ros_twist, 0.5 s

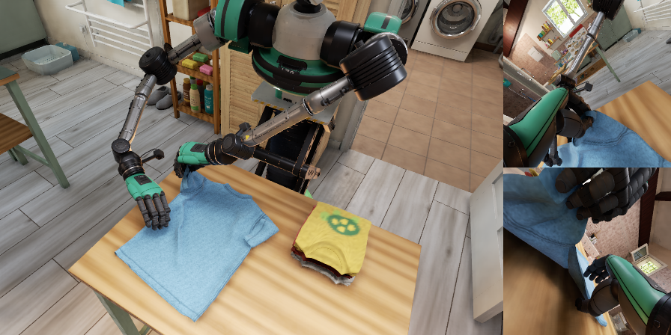R 574 -156 32, 42 41 -81, 15 85 50, 45, tips 15 17 125, 21 77 125, 4 77 125, -12 78 122, -28 80 109. L 423 -149 107, 1 -28 -96, -7 96 -28, 0, tips 17 -46 122, 20 -59 126, 4 -53 124, -12 -51 122, -28 -53 109. Base. Camera 922 263 745, -65 -29 -70, -46 89 6

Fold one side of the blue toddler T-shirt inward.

right_twist: {linear: {x: 0.002, y: 0.065, z: -0.001}, angular: {x: 0.00, y: 0.00, z: 0.00}}
right_gripper: {position: 0.045}
right_thumb: {thumb_x: 0.000, thumb_y: 0.000, thumb_z: 0.000}
right_index: {index_x: 0.000, index_y: 0.000, index_z: 0.000}
right_middle: {middle_x: 0.000, middle_y: 0.000, middle_z: 0.000}
right_ring: {ring_x: 0.000, ring_y: 0.000, ring_z: 0.000}
right_little: {little_x: 0.000, little_y: 0.000, little_z: 0.000}
left_twist: {linear: {x: 0.000, y: 0.000, z: 0.000}, angular: {x: 0.00, y: 0.00, z: 0.00}}
left_gripper: {position: 0.000}
left_thumb: {thumb_x: 0.000, thumb_y: 0.000, thumb_z: 0.000}
left_index: {index_x: 0.000, index_y: 0.000, index_z: 0.000}
left_middle: {middle_x: 0.000, middle_y: 0.000, middle_z: 0.000}
left_ring: {ring_x: 0.000, ring_y: 0.000, ring_z: 0.000}
left_little: {little_x: 0.000, little_y: 0.000, little_z: 0.000}
cmd_vel: {linear: {x: 0.000, y: 0.000}, angular: {z: 0.000}}
